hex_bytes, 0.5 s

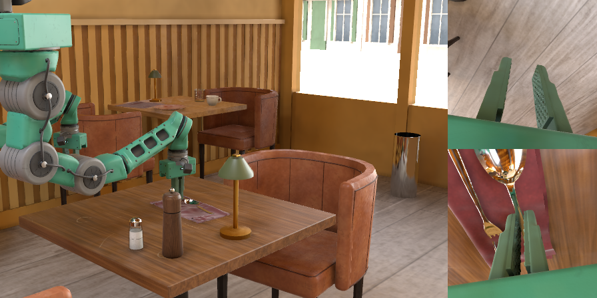R -145 572 1779, -1 100 0, -75 -1 -67, 7. L -543 538 2023, 0 100 0, -93 0 38, 28. Base. Camera 1351, 0 22 98, 100 0 0

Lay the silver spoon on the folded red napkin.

8147AA91F801810821FF9800800800800800800BA9800800800
